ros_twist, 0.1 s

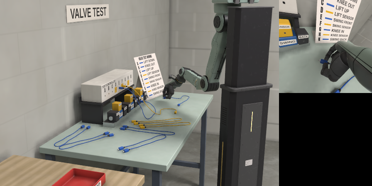R 703 48 42, 2 32 -95, 100 -8 -1, 1, tips 22 42 128, 26 69 131, 8 54 76, -13 52 67. Base. Camera -1643 1250 748, 89 -38 -24, -39 -92 -1

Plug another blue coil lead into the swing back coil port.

twist: {linear: {x: 0.020, y: 0.102, z: 0.037}, angular: {x: 0.02, y: 0.00, z: -0.86}}
gripper: {position: 0.000}
thumb: {thumb_x: 0.000, thumb_y: 0.000, thumb_z: 0.000}
index: {index_x: 0.000, index_y: 0.000, index_z: 0.000}
middle: {middle_x: 0.000, middle_y: 0.000, middle_z: 0.000}
ring: {ring_x: 0.000, ring_y: 0.000, ring_z: 0.000}
cmd_vel: {linear: {x: 0.000, y: 0.000}, angular: {z: 0.00}}
